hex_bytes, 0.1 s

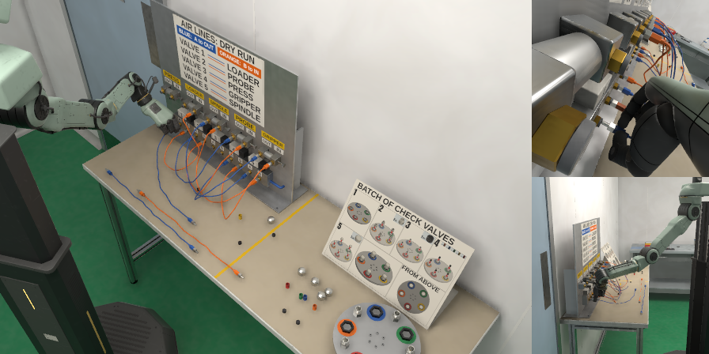R -391 1400 1709, 21 97 13, 71 -5 -70, 0, tips 22 42 129, 25 67 131, 8 55 76, -14 52 68. Base. Camera 1464, 0 70 71, 100 0 0

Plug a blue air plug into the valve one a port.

800800800800800800FFF800800800800800800800800800800800800800800800
